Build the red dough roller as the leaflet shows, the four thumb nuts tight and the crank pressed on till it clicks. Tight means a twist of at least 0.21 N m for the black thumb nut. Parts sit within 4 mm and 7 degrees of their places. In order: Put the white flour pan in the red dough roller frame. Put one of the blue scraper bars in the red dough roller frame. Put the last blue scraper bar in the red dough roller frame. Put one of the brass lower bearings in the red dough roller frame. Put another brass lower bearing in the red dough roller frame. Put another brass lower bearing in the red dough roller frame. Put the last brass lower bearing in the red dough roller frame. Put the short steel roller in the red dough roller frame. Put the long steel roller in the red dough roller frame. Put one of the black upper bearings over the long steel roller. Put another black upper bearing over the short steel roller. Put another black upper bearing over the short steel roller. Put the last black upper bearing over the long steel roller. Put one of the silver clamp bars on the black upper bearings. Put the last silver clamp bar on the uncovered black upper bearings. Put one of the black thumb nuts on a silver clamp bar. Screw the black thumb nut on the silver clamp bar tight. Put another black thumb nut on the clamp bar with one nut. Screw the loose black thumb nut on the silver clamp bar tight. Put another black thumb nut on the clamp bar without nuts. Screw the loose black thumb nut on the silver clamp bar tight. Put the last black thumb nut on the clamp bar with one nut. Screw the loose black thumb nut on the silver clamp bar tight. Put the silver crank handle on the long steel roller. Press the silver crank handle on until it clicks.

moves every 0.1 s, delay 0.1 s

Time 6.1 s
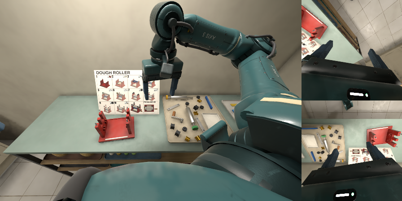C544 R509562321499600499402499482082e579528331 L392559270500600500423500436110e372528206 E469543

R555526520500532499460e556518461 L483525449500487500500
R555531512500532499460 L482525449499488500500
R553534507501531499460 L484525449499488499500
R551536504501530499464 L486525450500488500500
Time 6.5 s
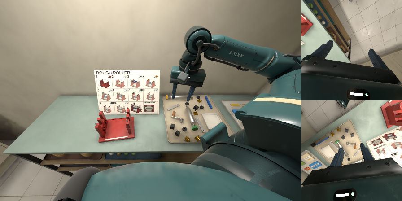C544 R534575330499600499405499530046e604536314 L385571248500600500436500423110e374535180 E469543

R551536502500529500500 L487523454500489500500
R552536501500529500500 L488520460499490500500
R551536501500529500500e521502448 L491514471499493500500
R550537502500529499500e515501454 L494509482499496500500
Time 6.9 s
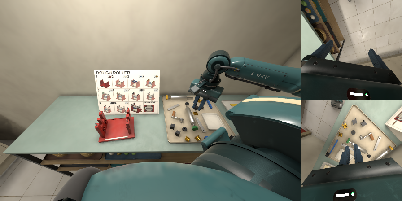C544 R557591331498600499427499568015e619539290 L379580229501600500450500414110e385539158 E469543

R550537502500529499500e510499459 L497504491500498500500e504502495
R550536501501529500500e507498464
R551536500501529500500e504498469
R551536500500529500500e502498478
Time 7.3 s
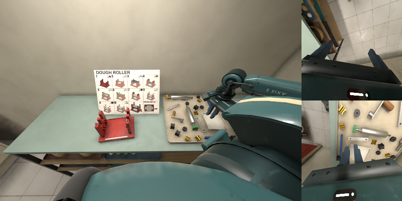C544 R577604331498600500459499591015e624538272 L378581225501600500452500412110e389539152 E469543

R545536500500525499500e502501485
R535534500500520499500
R521528499500513500500
R509520499501506500500
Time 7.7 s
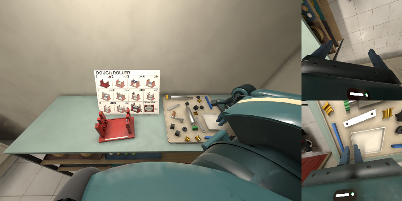C544 R599622331499600500498500600015e624539265 L378582225501600500452500412110e389539152 E469543

R503511499
hold
hold
hold
R500508502
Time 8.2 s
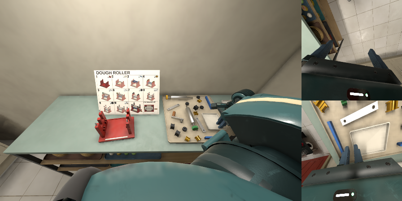C544 R600627330499600501501499600015e624539266 L378582225501600500452500412110e389539153 E469543

R500517503
R500521502e499505511
R500521500e499506510 Le499503501
R500518499e498504509
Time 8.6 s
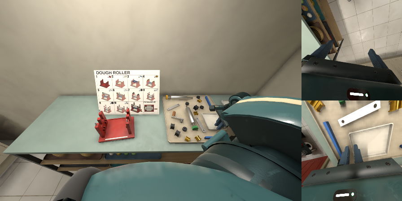C544 R600632331499600501501499600015e624539269 L378581225501600500452500412110e389539152 E469543

R500514500e498502508
R500508500 Le500499501
R500503500500500500500
hold
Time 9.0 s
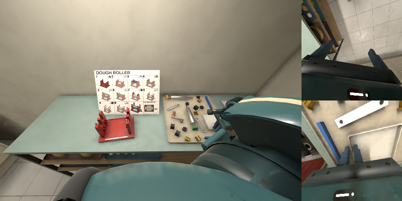C544 R600639331499600501501499600015e623541272 L378581225501600500452500412110e389539153 E469543

R500499500500500500486
hold
hold
hold
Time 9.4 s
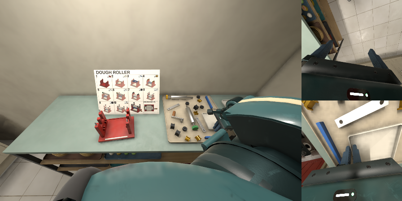C544 R600638331499600501501499600009e623541272 L378581225501600500452500412110e389539153 E469543

hold
hold
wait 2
R500486500
R498472500
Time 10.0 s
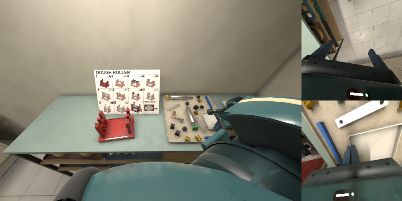C544 R600638331499600501501499600003e623541272 L378581225501600500452500412110e389539153 E469543

R487463499
R472460498
R457469497499499500500e500500507
R446479495499498500500e498504518
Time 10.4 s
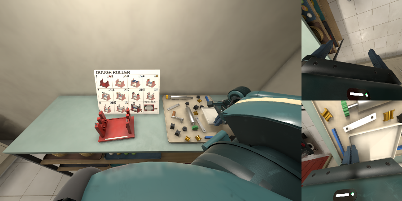C544 R592622330499600501501499600003e624538267 L378581225501600500452500412110e389539153 E469543

R442484495500498500500e495503528 Le500501501
R441486495500498500500e493502537
R441488494500498500500e489503544
R441489495500498501500e484502549
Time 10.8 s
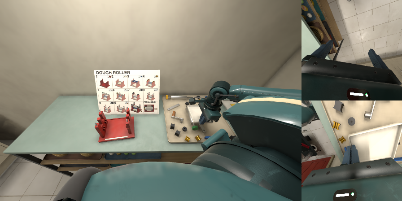C544 R566615328500600500498500600003e622540279 L378581225501600500452500412110e389540153 E469543

R441490495500498501500
R440489494500498501500
R440490494500498500500
R440490494500498500500
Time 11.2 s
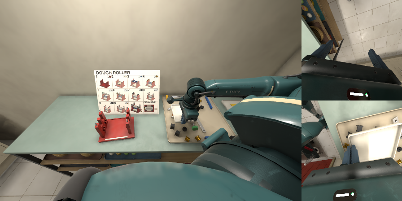C544 R540611326499600500495500600003e612541303 L378582225501600500452500412110e389540153 E469543

R440488494500498501500e448495553
R440487495500498501500e443493546
R440486495500498501500e440492539
R441486494500498501500e439492531 Le500502501
